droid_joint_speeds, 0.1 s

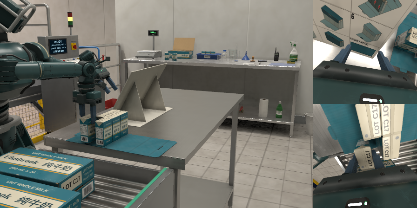R joints 96 43 -97 95 -86 86 -19, 489 -198 100, 0 0 -100, 95 -31 0, 40. L joints 60 48 -53 127 48 -91 -126, 488 169 158, 63 -11 -77, -17 -99 0, 78. Torso joints 428. Base. Camera 945 -1456 471, -13 96 -23, 99 14 0

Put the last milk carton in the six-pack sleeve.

[-0.03, -0.06, 0.00, -0.08, -0.01, -0.02, -0.03, 0.67, 0.00, 0.00, 0.00, 0.01, 0.00, -0.01, 0.01, 0.29, 0.000, 0.000, 0.000, 0.00]
